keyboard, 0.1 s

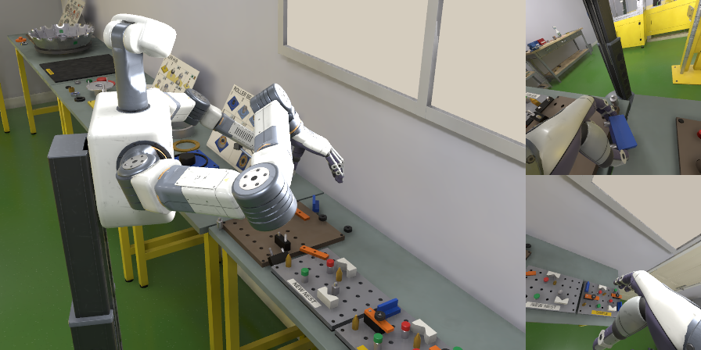R 115 672 1345, 0 100 0, 99 0 16, 96, tips 15 -12 123, 21 106 124, 4 106 125, -13 107 122, -28 104 102. L -102 1090 1957, -32 94 10, 35 2 94, 61, tips 15 -7 124, 23 -83 125, 6 -83 125, -10 -42 57, -22 -41 52. Base. Camera 1126, 0 44 90, 100 1 0

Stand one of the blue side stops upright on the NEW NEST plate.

L> d8 r2 s6 q7 j2 x15 ring -1 -1 -1 little 0 -1 -1
